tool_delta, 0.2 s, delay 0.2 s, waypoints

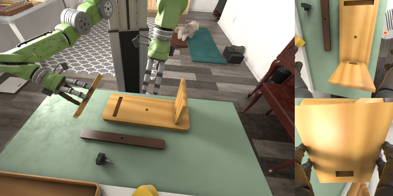R -241 423 377, 82 57 -9, 50 -78 -38, 126, tips 18 -80 143, 18 80 143, -18 76 145, -18 -75 145. L 31 335 398, -14 97 -19, 13 20 97, 126, tips 18 93 134, 18 -93 134, -18 -93 134, -18 93 134. Base. Camera 572, 3 74 67, 100 -4 0

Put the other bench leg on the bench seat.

R519508515487506529500t500533507i500443507m500445505r500559504 L500500500500500500500t500500500i500500500m500499500r500500500 B500499501
